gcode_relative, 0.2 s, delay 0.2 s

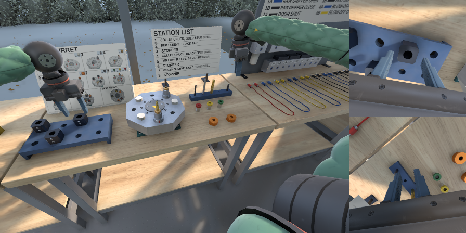R 628 -604 158, -10 -14 -99, -85 53 1, 26. L 698 134 103, 0 0 -100, -16 -99 0, 58. Base. Camera 137 -38 457, 69 -31 -65, -41 -91 0

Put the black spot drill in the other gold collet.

T1 G91 G1 X12.5 Y-1.3 Z-16.7 A2.4 B-0.7 C5.8 S25.8
T2 G91 G1 X0.5 Y0.3 Z-0.4
